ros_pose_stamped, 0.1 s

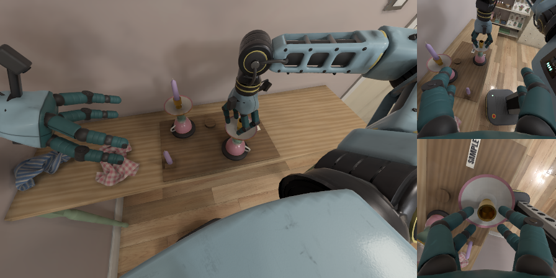R 356 -267 188, 0 0 -100, -100 -10 0, 40, tips 18 -29 131, 19 28 131, -19 28 131, -19 -28 131. L 356 38 349, -10 -82 -56, -99 3 13, 112, tips 19 66 131, 19 -66 131, -19 -66 131, -19 66 131. Camera 117 -34 568, 50 -26 -83, -46 -89 0
right_pose: {position: {x: 0.3561, y: -0.2672, z: 0.1877}, orientation: {x: 0.741, y: -0.671, z: -0.002, w: 0.001}}
right_gripper: {position: 0.0404}
right_thumb: {thumb_x: 0.0180, thumb_y: -0.0286, thumb_z: 0.1309}
right_index: {index_x: 0.0186, index_y: 0.0279, index_z: 0.1314}
right_middle: {middle_x: -0.0186, middle_y: 0.0278, middle_z: 0.1308}
right_ring: {ring_x: -0.0186, ring_y: -0.0277, ring_z: 0.1312}
left_pose: {position: {x: 0.3558, y: 0.0382, z: 0.3486}, orientation: {x: 0.638, y: -0.611, z: 0.283, w: 0.375}}
left_gripper: {position: 0.1117}
left_thumb: {thumb_x: 0.0186, thumb_y: 0.0661, thumb_z: 0.1310}
left_index: {index_x: 0.0186, index_y: -0.0662, index_z: 0.1310}
left_middle: {middle_x: -0.0186, middle_y: -0.0662, middle_z: 0.1310}
left_ring: {ring_x: -0.0186, ring_y: 0.0662, ring_z: 0.1310}

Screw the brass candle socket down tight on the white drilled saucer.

right_pose: {position: {x: 0.3441, y: -0.2732, z: 0.1881}, orientation: {x: 0.928, y: -0.373, z: -0.002, w: 0.002}}
right_gripper: {position: 0.0406}
right_thumb: {thumb_x: 0.0180, thumb_y: -0.0285, thumb_z: 0.1309}
right_index: {index_x: 0.0186, index_y: 0.0278, index_z: 0.1315}
right_middle: {middle_x: -0.0186, middle_y: 0.0281, middle_z: 0.1309}
right_ring: {ring_x: -0.0186, ring_y: -0.0271, ring_z: 0.1306}
left_pose: {position: {x: 0.3556, y: 0.0380, z: 0.3486}, orientation: {x: 0.638, y: -0.611, z: 0.283, w: 0.375}}
